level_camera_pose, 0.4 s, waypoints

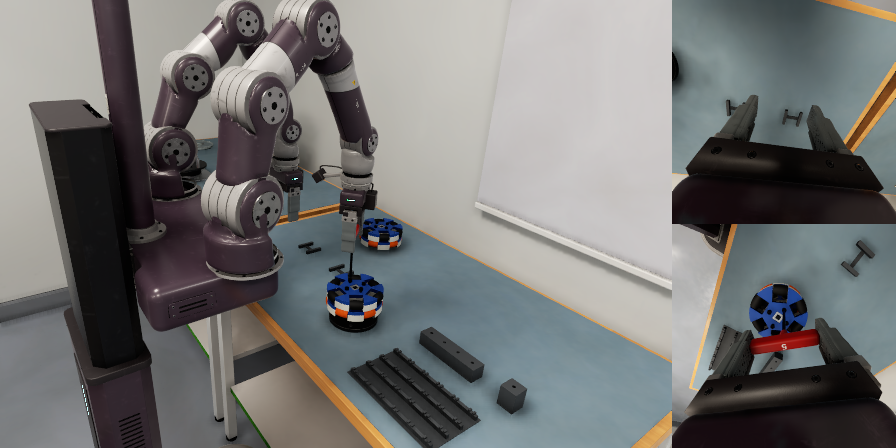R 57 468 974, -1 100 -1, 23 1 97, 83. L -115 506 1201, 0 100 0, -57 0 82, 70. Base. Camera 669, 2 41 91, 100 -4 0
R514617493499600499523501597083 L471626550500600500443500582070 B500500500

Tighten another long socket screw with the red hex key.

R514617493499600499433500574074 L471627550
